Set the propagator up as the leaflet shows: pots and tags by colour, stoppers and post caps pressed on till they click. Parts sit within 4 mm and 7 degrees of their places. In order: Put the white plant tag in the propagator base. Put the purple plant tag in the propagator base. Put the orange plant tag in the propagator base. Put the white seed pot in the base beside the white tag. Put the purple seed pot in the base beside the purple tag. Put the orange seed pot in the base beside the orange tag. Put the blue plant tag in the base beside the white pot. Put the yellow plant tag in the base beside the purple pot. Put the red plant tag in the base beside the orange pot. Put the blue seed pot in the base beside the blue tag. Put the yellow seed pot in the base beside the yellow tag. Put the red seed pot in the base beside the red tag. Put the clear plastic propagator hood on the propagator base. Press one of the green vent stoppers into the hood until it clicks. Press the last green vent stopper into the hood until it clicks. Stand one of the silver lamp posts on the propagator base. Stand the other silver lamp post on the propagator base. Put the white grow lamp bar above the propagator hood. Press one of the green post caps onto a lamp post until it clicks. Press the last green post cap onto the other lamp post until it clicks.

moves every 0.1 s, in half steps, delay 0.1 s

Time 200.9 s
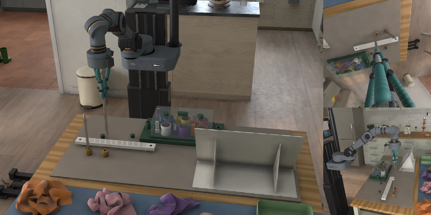C529 R436703652500600499406500466009e447643709

R582456520
R595470525
R600482527
R605492527
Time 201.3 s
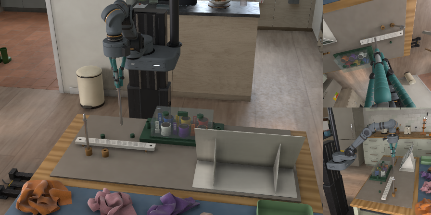C529 R454695656500600499406500466009e457636713

R602498526
R602500526
R603500528
R603500528
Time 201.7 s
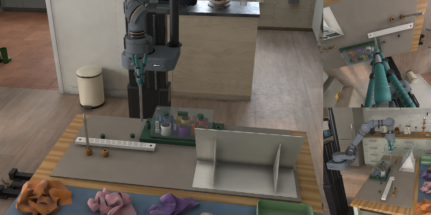C529 R477694662500600499406499466009e469630720

R602500526
R604500526502500499500
R604500526
R602498526
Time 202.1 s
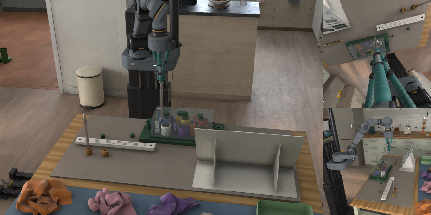C529 R500694668500600500406500466009e481628724

R602498526
R602500526
R601500525
R604500526
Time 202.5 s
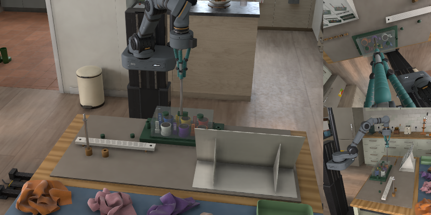C529 R523694674500600500406500466009e494629725

R604502526
R602506526
R601510525
R596522523
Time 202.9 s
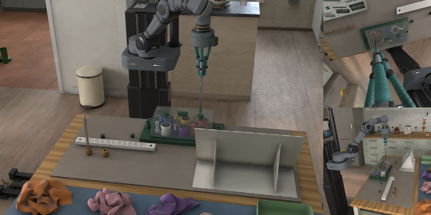C529 R545695679500600500406499466009e510633726

R586534520
R569548517
R550556513
R529558507
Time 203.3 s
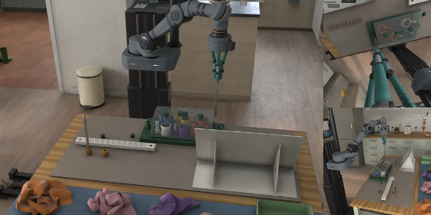C529 R563704684499600500406499466009e523640726

R512554501
R502540499e490510492
R499524498e490508493
R497514499
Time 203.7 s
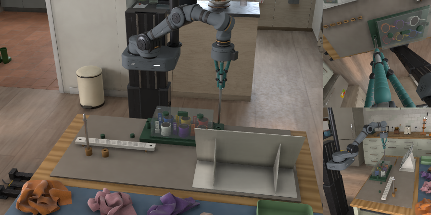C529 R566714684500600499406499466009e524642726

R498510501
R500506500
hold
R499502498
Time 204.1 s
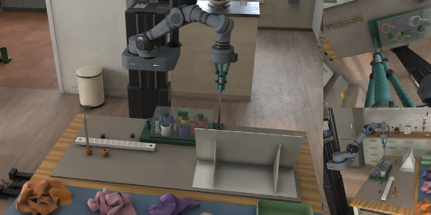C529 R566716684500600499406500466009e523643726

hold
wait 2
R499500498
R498502496
R498504495
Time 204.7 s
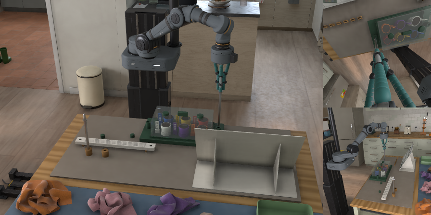C529 R566717684500600499406500466009e523643725

R498506496
R500506500
R501504502
R500502500
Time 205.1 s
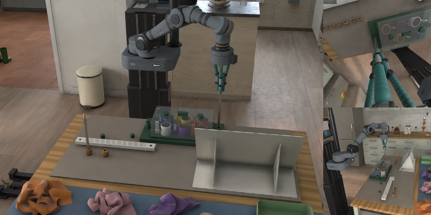C529 R565718683500600499406500466009e523643725

R500504500
hold
R500502500
R500502500
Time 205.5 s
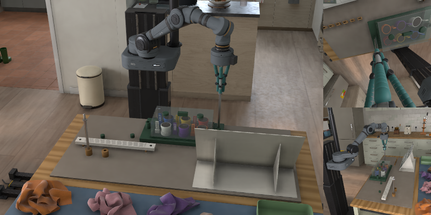C529 R566719683500600499406500466009e523643725

hold
R500504500
R500508500
R500512500
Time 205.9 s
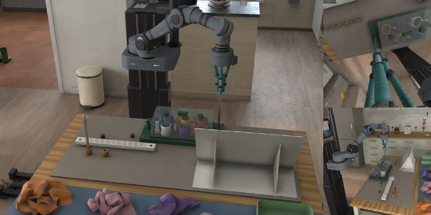C529 R566719683500600499406500466009e523644725

R500512500
R500510500
R500510500
R500510500
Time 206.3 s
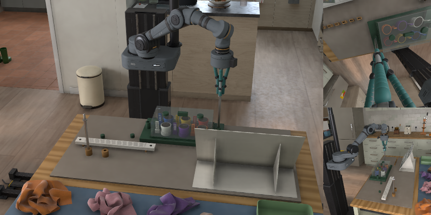C529 R566722683500600499406500466009e523644724

R500510500
R500510500
R500510500
R500510500
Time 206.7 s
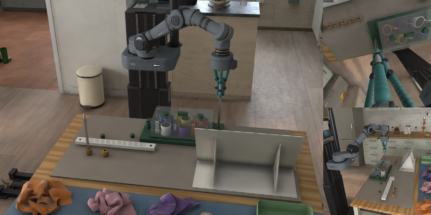C529 R566724683500600499406500466009e523645724

R500512500
R500512500
R500510500
R500506500
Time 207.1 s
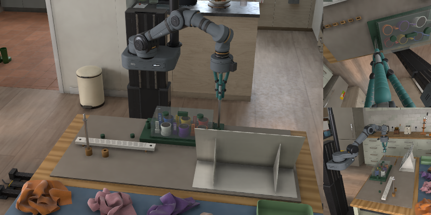C529 R566727683500600499406500466009e523645724

hold
R500500500
hold
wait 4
R500500500501500502517
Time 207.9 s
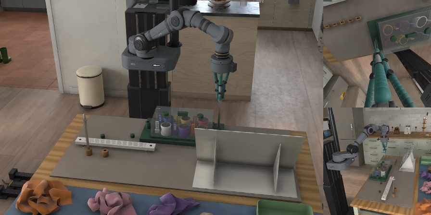C529 R566727683500600499406500466009e523646724

hold
hold
hold
hold
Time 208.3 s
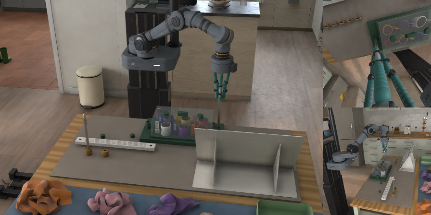C529 R566727684499600500406499466025e523646724

hold
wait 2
R500484500
R497464499
R486448498
